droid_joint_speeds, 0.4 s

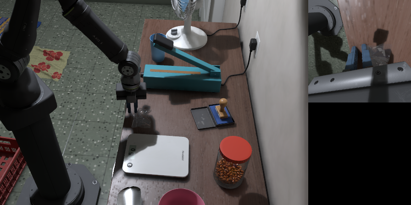R joints -42 35 105 0 40 80, 354 304 833, 0 0 -100, 60 80 0, 13. Camera 1104 -221 1759, -55 46 -70, 64 77 0

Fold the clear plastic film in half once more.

[0.00, 0.01, -0.02, 0.00, -0.01, 0.00, 0.78]
